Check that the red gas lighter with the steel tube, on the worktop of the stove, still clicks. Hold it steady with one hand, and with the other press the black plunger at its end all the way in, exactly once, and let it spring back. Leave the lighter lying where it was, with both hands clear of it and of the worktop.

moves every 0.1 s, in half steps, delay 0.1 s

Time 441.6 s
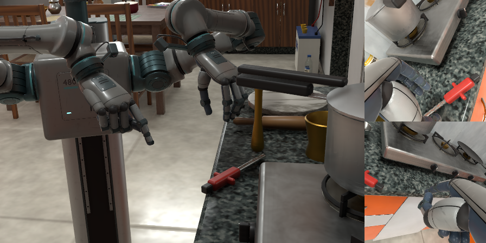C522 R469596469510599503567495426000t533578594i529610616m505529574r492526569l481529564e368558519 L517594496500600500430500571042t515481622i522424623m504424623r488423619l473422607e542569588

hold
hold
hold
hold
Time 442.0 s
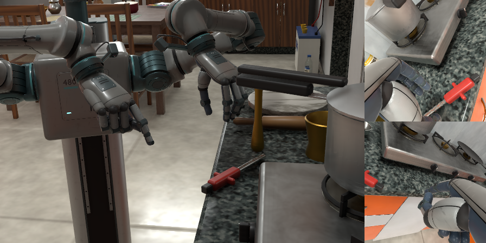C522 R469596469510599503567495426000t533578594i529610616m505529574r492526569l481529564e368558519 L517594496500600500430500571042t515481622i522424623m504424623r488423619l473422607e542569588

done
